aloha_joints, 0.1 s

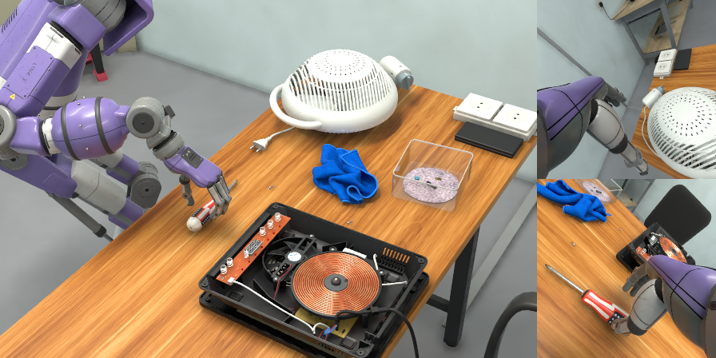R joints -26 24 48 140 33 -66 27, 235 -445 50, -2 -3 -100, 85 -53 0, 50, tips 15 13 124, 21 79 125, 4 78 125, -12 77 122. L joints 101 4 -45 96 29 -115 52, 564 -24 300, 0 0 -100, -100 0 0, 96, tips 15 12 123, 21 -106 124, 4 -106 125, -13 -107 122. Torso joints 380. Camera 162 -1713 1115, 12 77 -62, 98 -19 -4
[1.760, 0.078, -0.790, 1.670, 0.508, -2.010, 0.907, 1.00, 0.015, 0.012, 0.123, 0.021, -0.106, 0.124, 0.004, -0.106, 0.125, -0.013, -0.107, 0.122, -0.448, 0.427, 0.833, 2.447, 0.573, -1.148, 0.480, 0.52, 0.015, 0.013, 0.124, 0.021, 0.079, 0.125, 0.004, 0.078, 0.125, -0.012, 0.077, 0.122, 0.380]

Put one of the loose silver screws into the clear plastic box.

[1.760, 0.077, -0.791, 1.669, 0.508, -2.010, 0.907, 1.00, 0.015, 0.012, 0.123, 0.021, -0.106, 0.124, 0.004, -0.106, 0.125, -0.013, -0.107, 0.122, -0.459, 0.459, 0.891, 2.480, 0.630, -1.207, 0.497, 0.53, 0.015, 0.014, 0.124, 0.021, 0.080, 0.125, 0.004, 0.080, 0.125, -0.012, 0.080, 0.121, 0.380]
